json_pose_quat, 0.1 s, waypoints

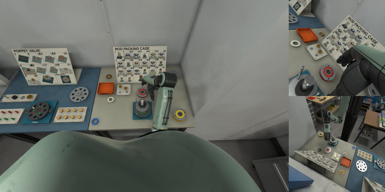R 488 282 202, -5 4 -100, 50 86 1, 114, tips 20 -10 148, 27 123 150, 5 123 150, -16 123 145. Base. Head 34 58. Camera 87 39 880, 44 30 -85, 56 -83 0
{"arm": {"position": [0.488, 0.282, 0.202], "rotation": [0.028, -0.261, -0.965, -0.012], "gripper": 0.114, "thumb": [0.020, -0.010, 0.148], "index": [0.027, 0.123, 0.150], "middle": [0.005, 0.123, 0.150], "ring": [-0.016, 0.123, 0.145]}, "base": [0.000, 0.000, 0.000], "head": [0.598, 1.010]}

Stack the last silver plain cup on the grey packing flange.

{"arm": {"position": [0.543, 0.279, 0.212], "rotation": [0.021, -0.307, -0.952, -0.014], "gripper": 0.115, "index": [0.027, 0.122, 0.150]}, "base": [0.000, 0.000, -0.001], "head": [0.596, 1.010]}
